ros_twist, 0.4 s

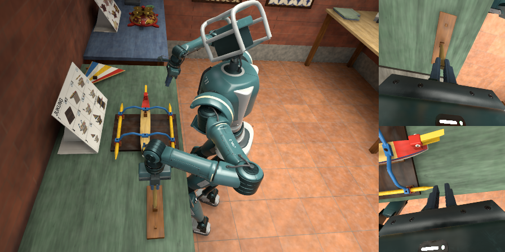R 401 -186 153, 23 14 -96, 51 -86 0, 15. L 158 497 199, 0 0 -100, -90 -44 0, 9. Base. Camera -71 985 1062, 18 -69 -70, -94 -34 9

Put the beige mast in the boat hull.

right_twist: {linear: {x: 0.000, y: 0.000, z: 0.000}, angular: {x: 0.00, y: 0.00, z: 0.00}}
right_gripper: {position: 0.015}
left_twist: {linear: {x: 0.007, y: -0.002, z: 0.067}, angular: {x: 0.00, y: 0.00, z: 0.00}}
left_gripper: {position: 0.000}
cmd_vel: {linear: {x: 0.000, y: 0.000}, angular: {z: 0.000}}
